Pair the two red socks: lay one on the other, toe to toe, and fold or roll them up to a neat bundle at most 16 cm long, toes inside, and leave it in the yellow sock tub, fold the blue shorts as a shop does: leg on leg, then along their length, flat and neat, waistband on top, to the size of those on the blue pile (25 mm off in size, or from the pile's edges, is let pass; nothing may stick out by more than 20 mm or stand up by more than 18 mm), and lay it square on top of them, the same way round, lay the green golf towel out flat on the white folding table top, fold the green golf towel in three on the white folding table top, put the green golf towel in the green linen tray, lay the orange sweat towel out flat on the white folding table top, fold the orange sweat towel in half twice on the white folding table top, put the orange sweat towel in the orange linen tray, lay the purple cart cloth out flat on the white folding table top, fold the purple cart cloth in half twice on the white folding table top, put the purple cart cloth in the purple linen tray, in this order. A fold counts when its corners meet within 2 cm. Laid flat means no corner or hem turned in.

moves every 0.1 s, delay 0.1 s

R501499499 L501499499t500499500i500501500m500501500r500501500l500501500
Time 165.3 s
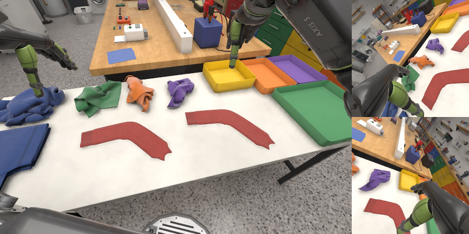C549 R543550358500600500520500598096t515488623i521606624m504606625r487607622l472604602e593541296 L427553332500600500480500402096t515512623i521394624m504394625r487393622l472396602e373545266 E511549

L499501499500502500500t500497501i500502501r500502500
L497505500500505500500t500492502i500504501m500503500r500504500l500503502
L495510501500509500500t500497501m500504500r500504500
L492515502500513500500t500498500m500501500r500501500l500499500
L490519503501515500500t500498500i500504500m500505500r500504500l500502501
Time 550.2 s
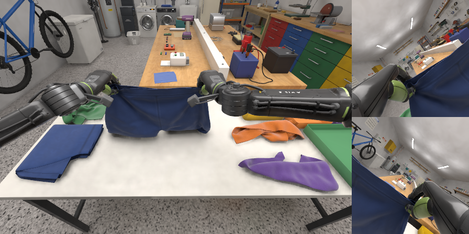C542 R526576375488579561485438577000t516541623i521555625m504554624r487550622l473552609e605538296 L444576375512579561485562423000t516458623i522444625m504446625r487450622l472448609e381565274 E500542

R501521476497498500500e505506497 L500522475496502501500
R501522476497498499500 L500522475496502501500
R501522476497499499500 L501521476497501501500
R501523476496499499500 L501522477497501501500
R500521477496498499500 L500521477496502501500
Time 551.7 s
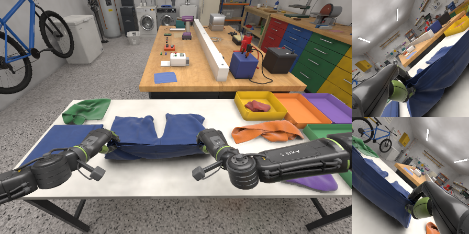C542 R526615336487589544474454585000t516541623i521555625m504554624r487550622l473552609e611557293 L444615336513589544474545415000t516458623i522444625m504446625r487450622l472448609e371566250 E500542

R501522477498498499500 L500522477497503501500
R501520476497498499500 L500521477498502501500
R501521476497497499500 L500522476498502501500
R501522477e499515498 L500522476498502501500
R500522476499499500500 L500521476
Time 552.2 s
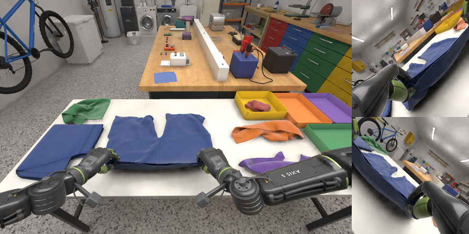C542 R527626325487591540470458586000t516541623i521555625m504554624r487550622l473552609e612563291 L444626325513591539470542414000t516459623i522444625m504446625r487450622l472448609e370565246 E500542

R500521475499499500500e500524493 L500521476499501500500
R500521475e502528488 L500521476
R501520476e499526490 L501520476
R501518479e498520493 L501518478
R501516482e500519491 L500516482
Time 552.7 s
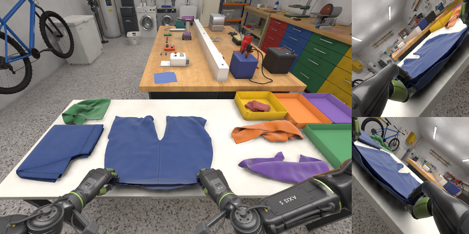C542 R526638312486591538469459586000t516541623i521555625m504554624r487550622l473552609e611576288 L444638312514591538469541414000t516459623i522444625m504446625r487450622l472448609e370567242 E500542

R500511487e501516489 L500510487
R501508491e502512491 L501507491
R501503495e501505495 L501503495
R501500498
hold
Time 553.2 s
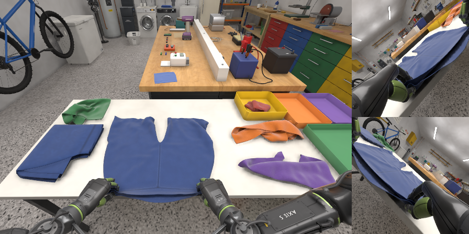C542 R526643307486591539469459586000t516541623i521555625m504554624r487550622l473552609e611584284 L444643307514591538469541414000t516459623i522444625m504446625r487450622l472448609e371569241 E500542

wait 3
L500499500
hold
L501499500
L501499500
hold
hold
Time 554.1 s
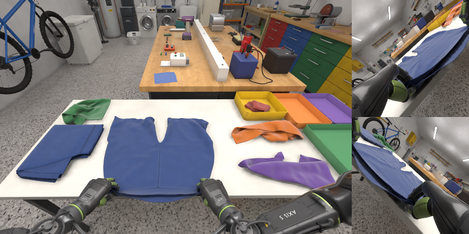C542 R526643307486591538469459586000t516541623i521555625m504554624r487550622l473552609e612584283 L444644308514591538469540414000t516459623i522444625m504447625r487450622l472448609e371569241 E500542

E500508
E500527
E500547
E500553
E500539
hold
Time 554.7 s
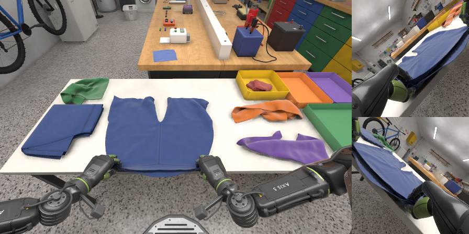C550 R526640310486591538469459586000t516541623i521555625m504554624r487550622l473552609e612581286 L444641310514591538469540414000t516459623i522444625m504447625r487450622l472448609e371566244 E500551

hold
hold
hold
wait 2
R502501498501499500500
R503502497502499501500t500507498i500496499m500501500r500503500l500503500
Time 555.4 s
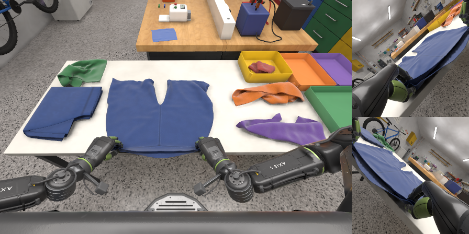C555 R526639311486591539469459586000t516541623i521555625m504554624r487550622l473552609e612580287 L444639311514591538469540414000t516459623i522444625m504447625r487450622l472448609e371565245 E500555

R506501497502500501500t499492500i500508500m500510501r500514501l499513501
R510500498t499491501i500506500m500507501r500508499l500510500
R518499500500501500500t499478501i500517500m500514500r500516500l500519500e518494482
R527496503498502499500t499491501i500506500m500504500r500506500l501506499e524487476
R536493506494505498500t500488500i500511500m500511500r500513500l500512500e528475475
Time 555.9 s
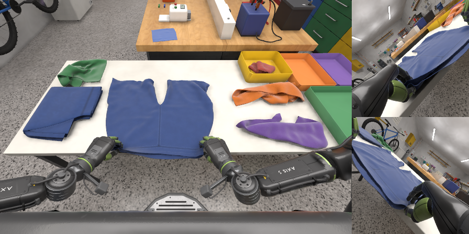C555 R533640310486591540470458586024t515527624i521567626m504566625r487564621l472568610e616579282 L444639311514591538469540414000t516459623i522444625m504447625r487450622l472448609e371565245 E500555

R542490510492507498500t500497500i500502500m500504500r500506500l500504500e527467475
R542488513492508498500t500495500i500505500m500506500r500507500l500506500e524467476
R538487516493508498500t500498500i500501500m500502500r500502500l500502500e518472478
R534485522494509499500t500499500m500501500e513475482
R533484527494510499500t500501500i500498500m500499500r500498500l500499500
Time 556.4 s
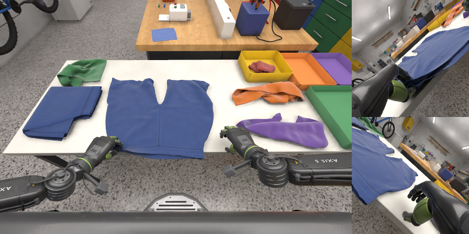C555 R554634317494596529481471594038t515521624i521573625m504573625r487574622l472576609e629563269 L444639311514591538469540414000t516459623i522444625m504446625r487450622l472448609e370565245 E500555

R532484528493511499500
R532483527494511499500i500499500m500500501r500497500l500497500
R532481523496511499500t500505499i500498500m500499500
R533481518497511500500t500504500i500497500m500496500r500497500l500497500
R534482511498512500500t500504499m500498499r500498500
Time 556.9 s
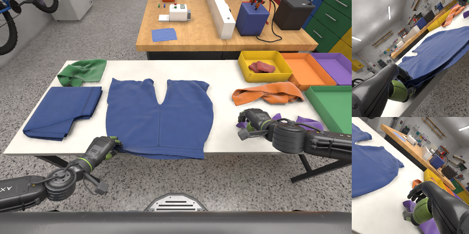C555 R572625331500598519500481598033t515523624i521571625m504572626r487571622l472573609e633554262 L444639311514591538469540414000t516459623i522444625m504447625r487450622l472448609e370565245 E500555

R534481505499512500500t500502501i500497500m500496500r500497500l500497500
R535481501500512500500t500502500m500499500
R535481499500511499500t500502500i500497500m500496500r500497500l500497500
R535480499500511499500t500503499i500497499m500499499
R535479498500512500500t500503500i500497500m500496500r500497500l500497500
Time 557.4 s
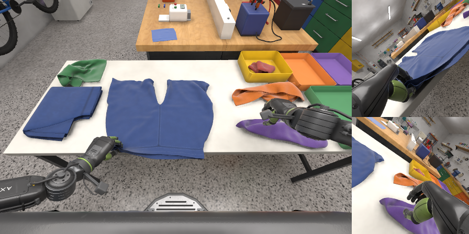C555 R591615333504598517522482596025t515527624i521566625m504567625r487567622l472569609e636550250 L444639311514591538469540414000t516459623i522444625m504447625r487450622l472448609e370565245 E500555

R536479498501513500500t500503500m500499500
R537479497501513499500i500497501m500497501r500497500l500496500
R537479496501512499500t500501500i500499500m500499500
R536478495501512499500t500506499i500497499m500498500r500497500l500497500
R532480495501511499500t499500500m500499500
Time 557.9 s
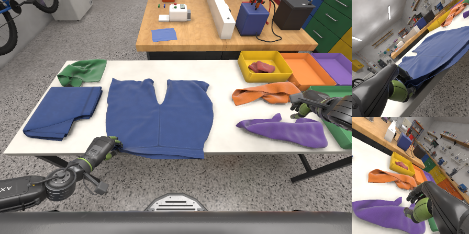C555 R611604332508598517544481588018t515530624i521563625m504564625r487563622l472565609e637549238 L444639311514591538469540414000t516459623i522444625m504447625r487450622l472448609e370565245 E500555

R527483496501510499500t500504499i500496499m500498499l500498500e499504489
R520488496501508499500t500498500i500501500m500499500l500499500
R513492497500505500500t500504499i500499500
R506495499500502500500t501509497i500497499m500498499
R501498500t501512497i500495499m500497499
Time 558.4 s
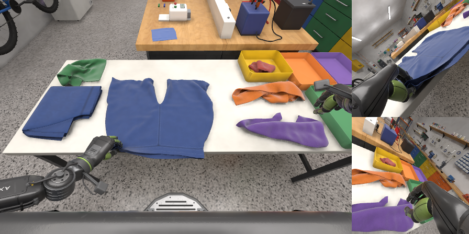C555 R623596330511598517556480580013t515534623i521561625m504563625r487561622l472563609e636549232 L444638311514591538469540414000t516459623i522444625m504447625r487450622l472448609e370564245 E500555

Rt500498502i500500501m500498500
Rt499495502i500502501m500500501
Rt499491503i500504501m500502501
Rt500496501i500501500m500500501
Rm500499500
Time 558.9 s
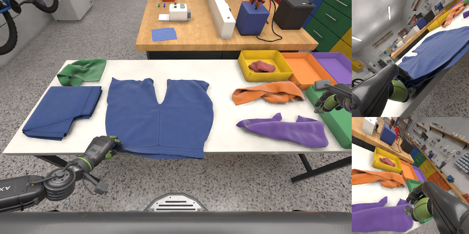C555 R623596330511598517556479580012t515535624i521560625m504562625r487561622l472563609e636549232 L444638311514591538469540414000t516459623i522444625m504447625r487450622l472448609e370564245 E500555

R498499501
hold
hold
R500500500
hold
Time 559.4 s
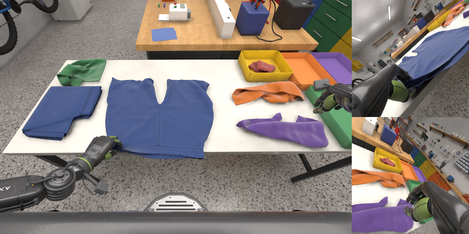C555 R623596330512598517556479580012t515533624i521560625m504560625r487561622l472563609e636549232 L444638311514591538469540414000t516459623i522444625m504447625r487450622l472448609e370564245 E500555

hold
R499503500e499504500 L499498500
R499507500e500509500
R500511500e500513500 Le498502499
R500514499e500516500 Le498504499
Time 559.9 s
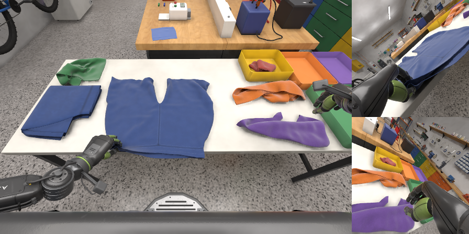C555 R623597330512598517556479580012t515533624i521560625m504560625r487561622l472563609e636549232 L444636311514591538469540414000t516459623i522444625m504447625r487450622l472448609e370562245 E500555

R500516499e500518500 Le498505497
R499517499e500519500 Le498506496
R499516500e500518501 Le499505496
R499515500e500516501 L500500500e499505497
R500511501e500512500 Le499504498
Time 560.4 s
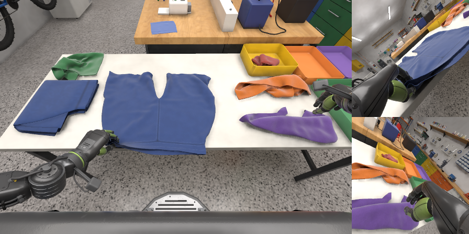C555 R623597330511598517556479580012t515533624i521560625m504560625r487561622l472563609e636549232 L444626311514591538469540414000t516459623i522444625m504447625r487450622l472448609e369556243 E500555

R500508500e500508500
R500504500e500504500
hold
hold
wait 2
L501500500 B500500502
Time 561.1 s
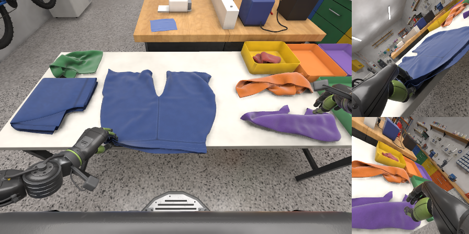C555 R623597330512598517556479580012t515533624i521560625m504560625r487561622l472563609e636550232 L444623311514591538469540414000t516459623i522444625m504447625r487450622l472448609e368554242 E500555

L502500501500501500500 B501500504
L502500501 B501500505
L502500502500501500500 B501499506
L503499501500502500500 B502499508
L505499501500502500500 B502499509
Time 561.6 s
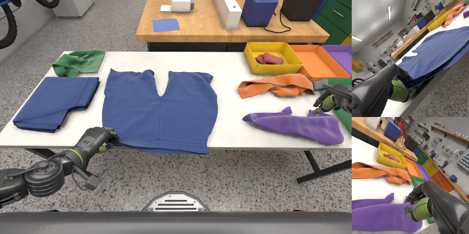C555 R623597330512598517556479580012t515533624i521560625m504560625r487561622l472563609e636550232 L445624312514591538468540414000t516459623i522444625m504446625r487450622l472448609e369555243 E500555

L505500502500502500500 B502499510
L505500502500503500500 B503499512
R499499500 L506499502500503500500 B503500513
L507499503500503500500 B503500514
L507500503500503500500 B504499515
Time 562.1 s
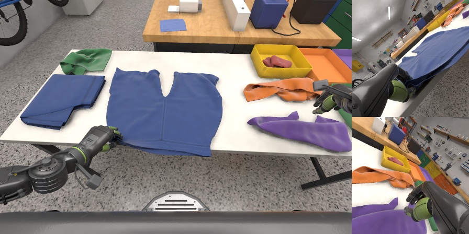C555 R623597330511598517556479580012t515533624i521560625m504560625r487561622l472563609e636550232 L449624313516591537463540416000t516459623i522444625m504447625r487450622l472448609e369558245 E500555

L508500502500503500500 B504498517
L509500502500503500500 B504499518
L510499503500504500500 B504499519
L509499503500504500500 B504499519
L509499502500504500500 B504498520
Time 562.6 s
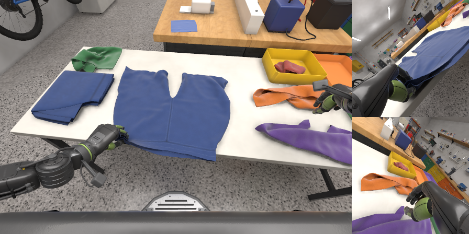C555 R623597330512598517556479580012t515533624i521560625m504560625r487561622l472563609e636550231 L454624314518591536458540419000t516459623i522444625m504447625r487450622l472448609e370561248 E500555

L510500502500504500500 B505498521
L511500502500504500500 B505499522
L512500502500505500500 B505499523
L511499502500505499500 B505498524
L511499502500505499500 B505498524
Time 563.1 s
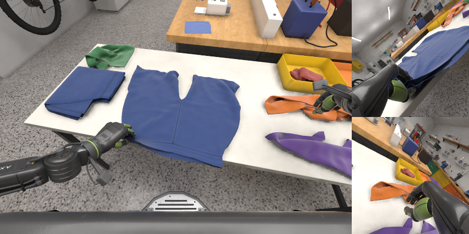C555 R623597330512598517556479580012t515533624i521560625m504560625r487561622l472563609e636550231 L460624315521591534451540423000t516459623i522444625m504447625r487450622l472448609e371565251 E500555

L512499501500505500500 B505499523
L512500501500505500500 B506499524
L512500501500504500500 B506498525
L512499501500504500500 B505498524
L513499500500505500500 B505498524
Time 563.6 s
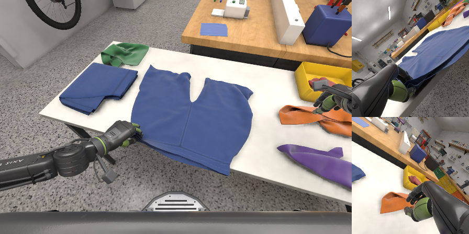C555 R623597330512598517556479580012t515533624i521560625m504560625r487561622l472563609e636549231 L467624316524591533445541427000t516459623i522444625m504447625r487450622l472448609e373569255 E500555

L512499500500505500500 B506499525
L512499500500505500500 B506499524
L511500500500505500500 B505498524
L511500500500505500500 B505498524
L511499499500504500500 B505499523
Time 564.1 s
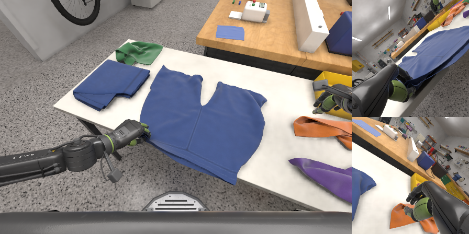C555 R623597330512598517556479580012t515533624i521560625m504560625r487561622l472563609e636549230 L474624316527591530438540433000t516459623i522444625m504447625r487450622l472448609e375572261 E500555

L511499498500504499500 B505499522
L510500499500504500500 B505498522
L510499499500505500500 B505498522
L510499499500504500500 B504499520
L510499498500504500500 B504499519
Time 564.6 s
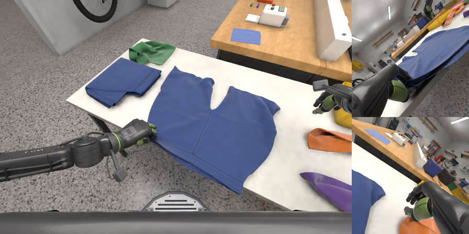C555 R623597330511598517556479580012t515533624i521560625m504560625r487561622l472563609e636549231 L480624315529591528433540438000t516459623i522444625m504447625r487450622l472448609e378575265 E500555

L509499497500504500500 B504499519
L508499498500503499500 B504499518
L507499499500503499500 B504499516
L507500498500503500500 B504499515
L506500498500503500500 B503499514
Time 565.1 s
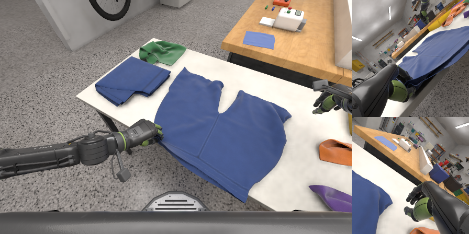C555 R623597330511598517556479580012t515533624i521560625m504560625r487561622l472563609e636549231 L485624314532591526429541443000t516459623i522444625m504447625r487450622l472448609e380576269 E500555

L505499499500503500500 B503499513
L505499498500502500500 B503499512
L505499498500502500500 B502499511
L504499499500502500500 B502499509
L503499499 B502500508
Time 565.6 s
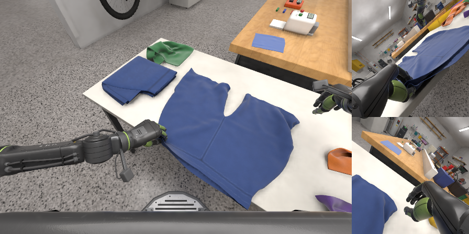C555 R623597330511598517556479580012t515533624i521560625m504560625r487561622l472563609e636549232 L489624313533591524426541446000t516459623i522444625m504447625r487450622l472448609e382577272 E500555

L502499498500501500500 B501500506
B501500505
L500499499500501500500
B500500502
hold
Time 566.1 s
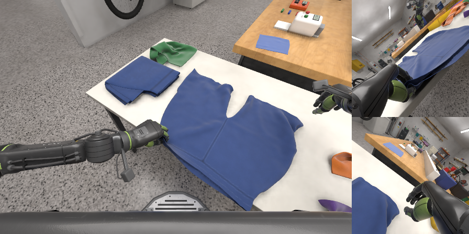C555 R623597330511598517556479580012t515533624i521560625m504560625r487561622l472563609e636549232 L490624313533591524425540447000t516459623i522444625m504447625r487450622l472448609e382577272 E500555

hold
hold
R500503501500502500500t500501500i500501500r500499500
R501509503499505500500l500499500
R503515504499507500500t500505499i500499500m500499500
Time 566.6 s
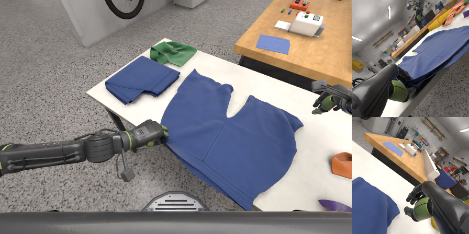C555 R623599331512598516559480579012t515534624i521561625m504560625r487561622l472563609e636549234 L490624313533591524425540447000t516459623i522444625m504446625r487450622l472448609e382577273 E500555

R503518505499508501500t500501500m500498500r500499500l500498500
R504521505498509501500t500504499i500499500m500499500r500499500l500499500
R503522506498509501500t500499500i500498500m500499500r500499500
R502524505498509502500t500503499i500499500r500499500
R502523504498509502500t500506498i500497499m500498499
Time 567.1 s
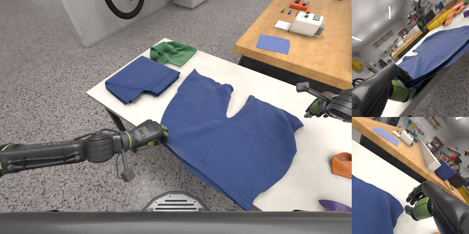C555 R625610333512599512570483570007t515537624i521559625m504559625r487559622l472561609e636549242 L490624313533591524425540447000t516459623i522444625m504446625r487450622l472448609e382577272 E500555

R502523503498508502500t500498500i500501500m500501500
R501523502498507502500t500501500i500499500m500499500
R501520502498506502500t500503500i500498500m500499500
R500517501499505502500t501509497i500495498m500497499
R499512500499504502500
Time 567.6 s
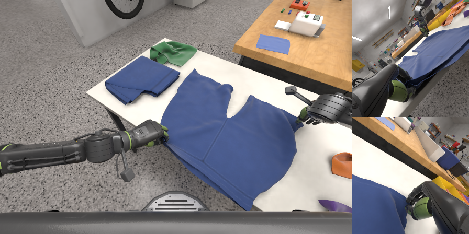C555 R626623335509599506579489560002t515540623i521557625m504558625r487559622l472561609e635550252 L490624313533592524425540447000t516459623i522444625m504447625r487450622l472448609e382577272 E500555

R500507500t499493502i500503501m500501501
R500503500i500503502m500502501
R500500499500500500500
hold
R499498499
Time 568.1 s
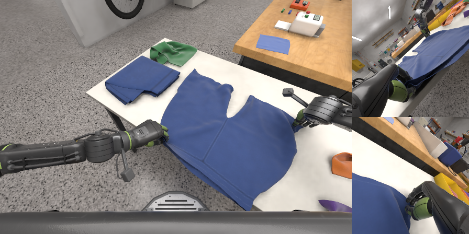C555 R627626335507600505581491558007t515536624i521558626m504558625r487559622l472561609e635551254 L490624313533591524425540447000t516459623i522444625m504446625r487450622l472448609e382577272 E500555

hold
hold
R499498499
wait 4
R499499499
R499500499
hold
R499500500
hold
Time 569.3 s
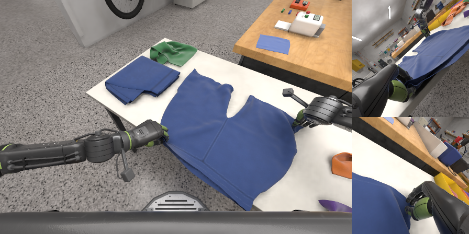C555 R626626335507600505581491558008t515536624i521558626m504558625r487559622l472561609e635551254 L490624313533591524425540447000t516459623i522444625m504446625r487450622l472448609e382577272 E500555

R501500500
R505500502
R508500503
R508499503
R508499503
